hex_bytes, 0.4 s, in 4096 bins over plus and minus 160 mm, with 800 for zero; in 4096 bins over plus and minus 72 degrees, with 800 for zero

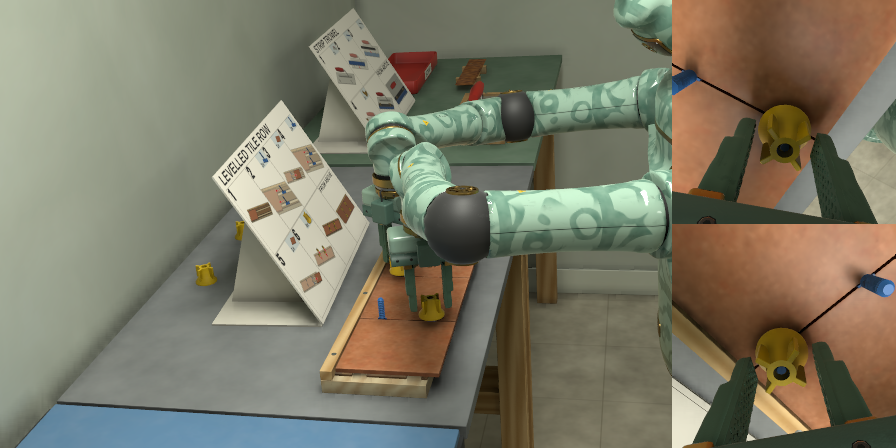R 35 731 1605, 0 100 0, 73 0 -68, 42. L 72 731 1437, 0 100 0, 100 0 4, 42. Base. Camera 799, -4 38 92, 99 10 0

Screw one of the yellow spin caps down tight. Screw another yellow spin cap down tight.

8017FE8058068063469F28038037FB80E7FA3489EE800800800
